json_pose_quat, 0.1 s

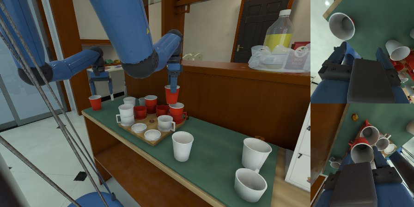R 547 -52 196, 0 0 -100, -71 -71 0, 62. L 375 337 138, 0 -1 -100, 71 -70 1, 92. Base. Camera -4 -444 393, 68 63 -38, 67 -74 -2
{"right": {"position": [0.547, -0.052, 0.196], "rotation": [0.002, 0.924, -0.383, 0.000], "gripper": 0.062}, "left": {"position": [0.375, 0.337, 0.138], "rotation": [0.003, 0.922, 0.386, 0.000], "gripper": 0.092}, "base": [0.000, 0.000, 0.000]}

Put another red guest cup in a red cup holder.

{"right": {"position": [0.548, -0.053, 0.198], "rotation": [0.001, 0.924, -0.383, 0.000], "gripper": 0.057}, "left": {"position": [0.375, 0.338, 0.139]}}
